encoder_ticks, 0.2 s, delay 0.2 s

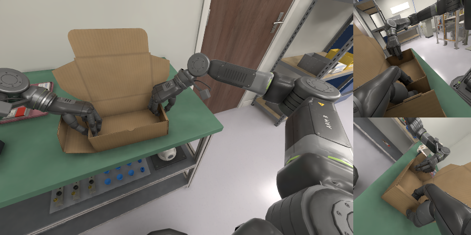R joints 99 65 -89 101 118 -56 -55, 509 -232 49, 16 7 -98, 18 98 10, 10, tips 16 34 122, 24 58 123, 10 60 123, -11 43 59, -22 42 51. L joints 85 18 -66 61 119 -87 -52, 522 7 44, -34 -14 -93, 14 97 -20, 0, tips 16 -38 124, 23 -50 126, 6 -50 125, -10 -43 56, -22 -42 51. Torso joints 180. Base. Head -32 38. Camera 151 -47 442, 56 -41 -72, -52 -85 9
3176,2785,1038,3195,3385,1411,1427,10,16,34,122,24,58,123,10,60,123,-11,43,59,-22,42,51,3016,2250,1295,2738,3396,1056,1454,0,16,-38,124,23,-50,126,6,-50,125,-10,-43,56,-22,-42,51,180,0,0,2048,1688,2480

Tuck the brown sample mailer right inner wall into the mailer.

3191,2735,1034,3121,3423,1317,1462,8,16,36,122,24,58,123,10,60,123,-11,44,58,-21,42,51,3010,2251,1294,2739,3396,1059,1450,0,21,-71,108,17,-29,116,5,-36,117,-10,-43,56,-21,-42,51,181,0,0,2048,1688,2480
